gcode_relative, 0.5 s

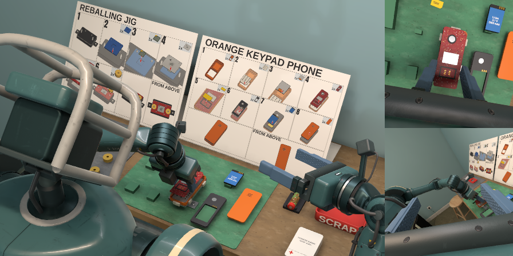R 364 -255 359, 24 97 -7, 90 -25 -35, 110. L 486 41 61, 36 -1 -93, -1 -100 0, 42. Camera -431 -522 1105, 67 39 -63, 49 -87 -1

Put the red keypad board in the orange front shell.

T2 G91 G1 X0.9 Y-1.4 Z-7.5 A0.1 B0.1 C-0.1 S36.5
